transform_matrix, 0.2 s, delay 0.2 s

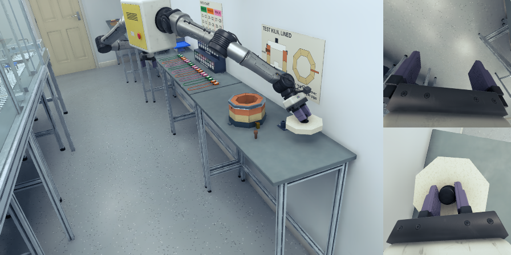R 276 -897 977, 10 -64 -76, -99 -16 0, 29. L 169 522 952, 0 0 -100, 50 -87 0, 94. Base. Camera -732 -1691 1636, 42 77 -48, 84 -53 -12
right matrix: 0.124 -0.987 0.104 0.276 -0.754 -0.162 -0.636 -0.897 0.645 0.001 -0.764 0.977; gripper: 0.029
left matrix: 0.865 0.501 -0.003 0.169 0.501 -0.865 0.000 0.522 -0.002 -0.001 -1.000 0.952; gripper: 0.094
base: 0.000 0.000 0.000

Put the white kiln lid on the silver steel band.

right matrix: 0.124 -0.987 0.104 0.276 -0.754 -0.161 -0.637 -0.894 0.645 0.000 -0.764 0.992; gripper: 0.020
left matrix: 0.865 0.501 -0.002 0.170 0.501 -0.865 0.000 0.522 -0.002 -0.001 -1.000 0.952
